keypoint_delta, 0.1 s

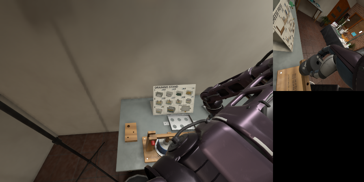R 427 477 248, 0 100 0, 75 0 -67, 48, tips 13 9 104, 21 69 105, 6 70 106, -8 36 47, -18 35 42. Base. Head -38 42. Camera 813, 0 67 74, 100 0 0

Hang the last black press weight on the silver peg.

R500503499510501491488501510t504534491i498483498m500481495r500499501l500500500 B500500500 E500500
